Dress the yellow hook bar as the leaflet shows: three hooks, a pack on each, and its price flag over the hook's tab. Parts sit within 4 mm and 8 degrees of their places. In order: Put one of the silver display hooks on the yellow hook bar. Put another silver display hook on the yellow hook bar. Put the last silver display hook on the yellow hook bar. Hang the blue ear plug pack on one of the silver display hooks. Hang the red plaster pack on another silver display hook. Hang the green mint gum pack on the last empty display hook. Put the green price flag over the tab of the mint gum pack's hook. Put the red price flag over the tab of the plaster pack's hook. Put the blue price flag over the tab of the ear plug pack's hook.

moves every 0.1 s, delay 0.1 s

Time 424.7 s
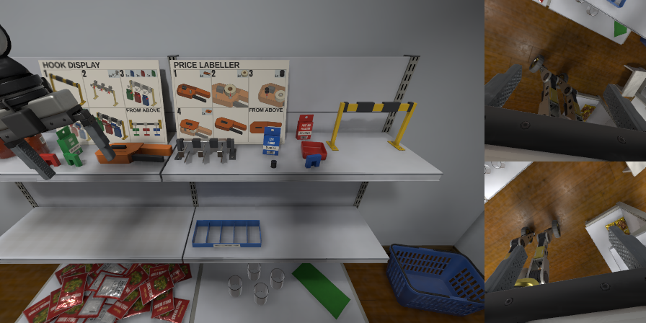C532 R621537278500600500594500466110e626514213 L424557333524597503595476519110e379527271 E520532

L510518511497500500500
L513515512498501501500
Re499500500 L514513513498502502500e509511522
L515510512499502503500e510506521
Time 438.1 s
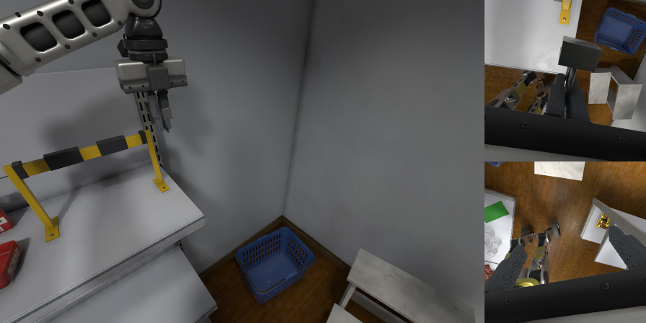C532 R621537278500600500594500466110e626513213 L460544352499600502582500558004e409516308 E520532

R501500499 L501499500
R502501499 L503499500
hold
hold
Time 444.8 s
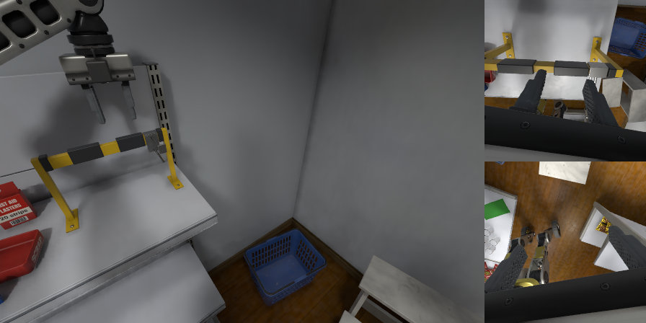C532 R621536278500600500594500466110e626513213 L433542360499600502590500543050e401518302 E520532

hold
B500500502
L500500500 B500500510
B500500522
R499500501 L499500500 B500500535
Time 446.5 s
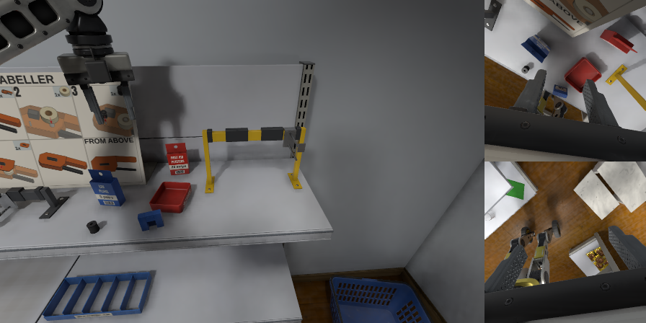C532 R621537278500600500594500466110e626513213 L432542359499600502590500544050e400518301 E520532

R501500499 L501500500 B500500548
B500500538
B500500527
L501500500 B500500515
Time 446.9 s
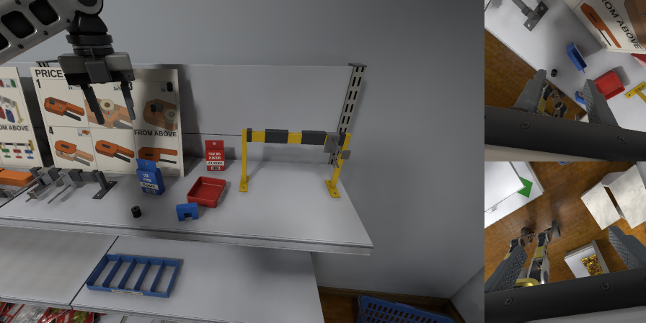C532 R621537278500600500594500466110e626513213 L432542359499600502590500544050e401518301 E520532

R501500499 L502500501
hold
hold
hold
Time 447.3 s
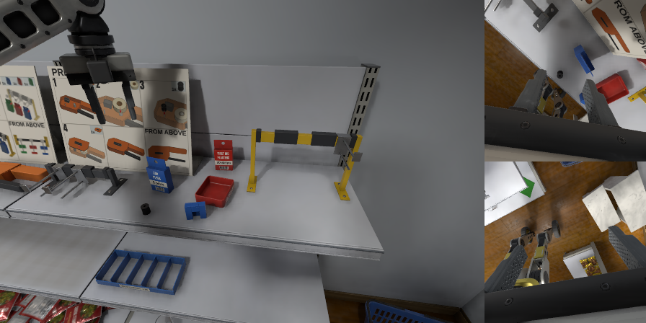C532 R621537278500600500594500466110e626513213 L433542360499600502590500544050e401518302 E520532

hold
E507500
E528500
E557500
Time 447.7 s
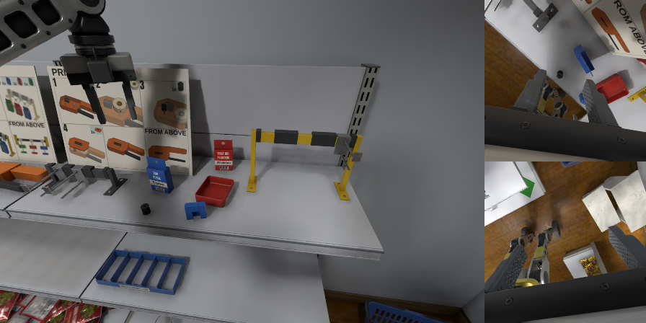C532 R622537277500600500594500466110e626513212 L433542360498600502590501544050e401518302 E520532

E576500
E575500
E551500
hold
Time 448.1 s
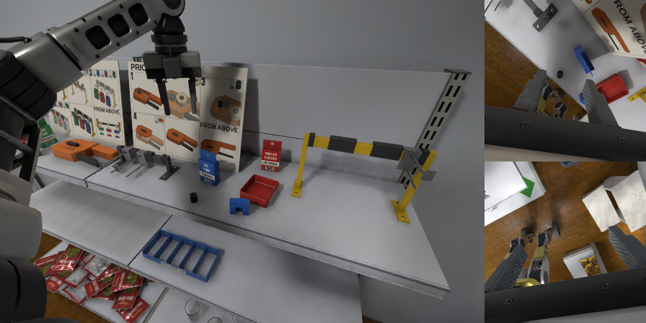C532 R630537244500600500582500442110e617513180 L470542373499600502598501519050e424518326 E535532

hold
hold
hold
hold
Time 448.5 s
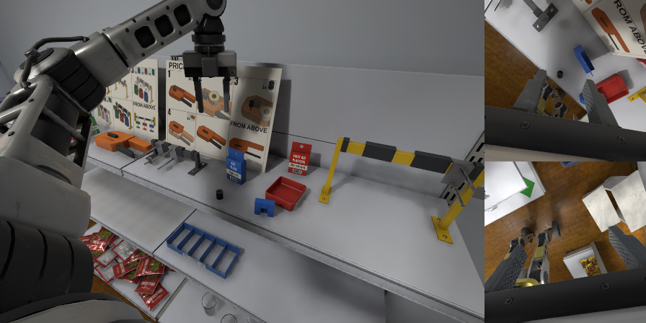C532 R631537232500600500576500435110e613513170 L484542376499600502600501510050e434518333 E541532

hold
L489506504500503500500
L477513509500507500500
L465519514500510500500
L458521517500511500500
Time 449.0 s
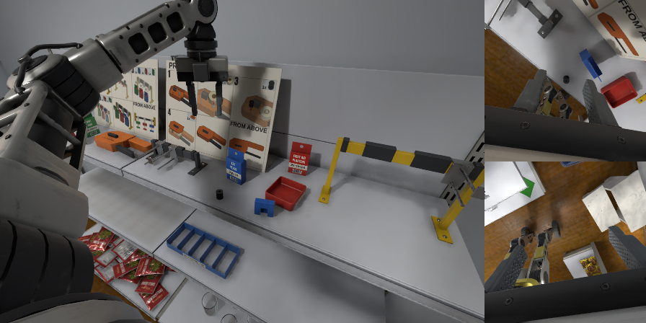C532 R631537232500600500576500435110e612513170 L477546378499600502600501503050e431520332 E541532

L454522517500512500500
L454523517500513500500
L455524517500513500500
L456524516500514500500
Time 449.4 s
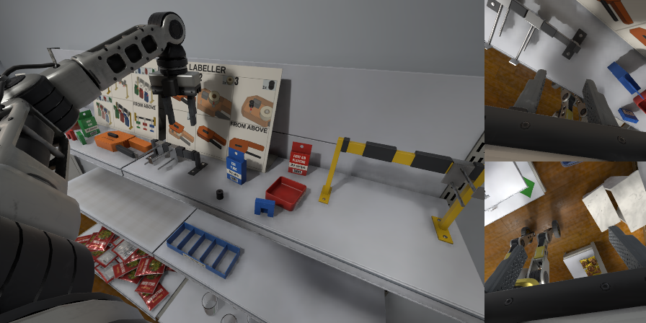C532 R631537232500600500576500435110e613513170 L458556385500600502599500485050e422526328 E541532

L456523516501514500500
L457523516501513500500
L457522517500512500500
L459519517500512500500
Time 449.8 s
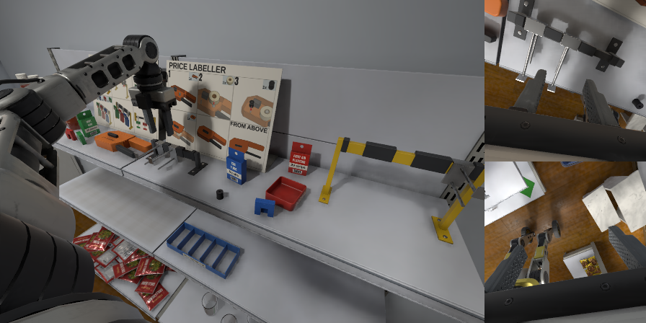C532 R631537232500600500576500435110e613513170 L439566392501600502594500466050e417530325 E541532

L466515514501510500500
L476511510501507500500
L488506505500504501500
L497501502
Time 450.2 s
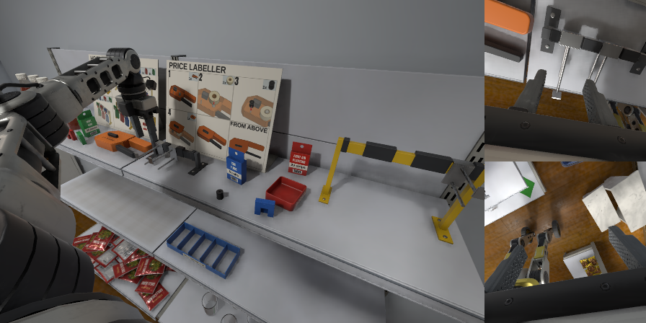C532 R631537232500600500576500435110e613513170 L426572397502600502589499454050e417531326 E541532

hold
hold
L500500500
hold
L500505500500500500476
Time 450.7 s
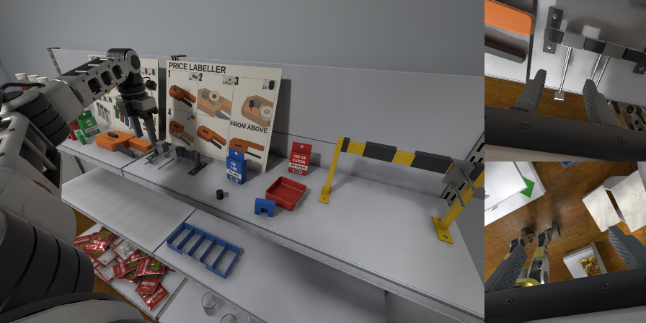C532 R631537232500600500576500435110e613513170 L426572398501600502588500453050e418531326 E541532

L501514501
L501522501501500500500
L501526500
L500528500
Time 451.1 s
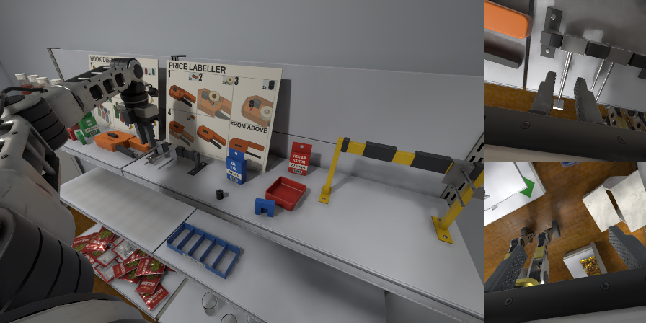C532 R631537232500600500576500435110e612513170 L426579398501600503588500453026e417532326 E541532

L500527500
L500524500e500501499
L499520500
L499514500
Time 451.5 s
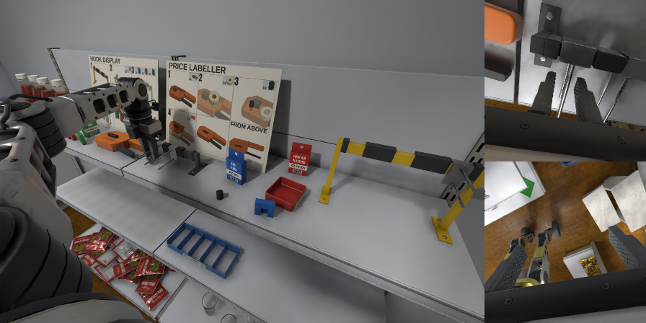C532 R631537232500600500576500435110e612513170 L426590398501600503588500453026e416535325 E541532

L500508499
L501503499
hold
hold
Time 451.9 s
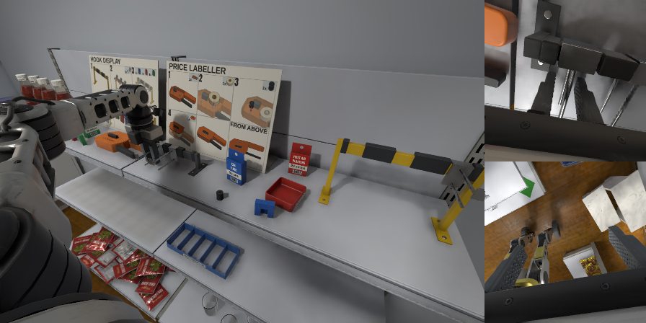C532 R631537232500600500576500435110e613513170 L426593398501600503588500453026e415535325 E541532

L500500500500500500474
hold
hold
hold
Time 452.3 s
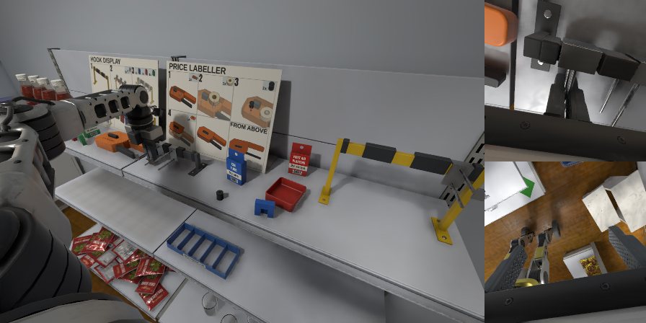C532 R631537232500600500576500435110e613513170 L426593398501600503588500453004e415535325 E541532

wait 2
L500490500
L499479500
L498471498
L499469494
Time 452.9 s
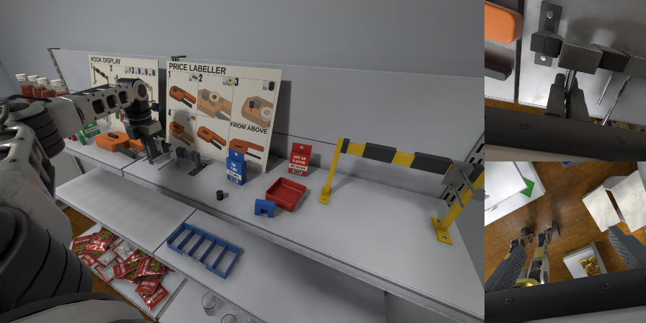C532 R631537232500600500576500435110e613513170 L426588398501600503588500453004e415534324 E541532

L504472489
L513476486
L526482483
L538486481
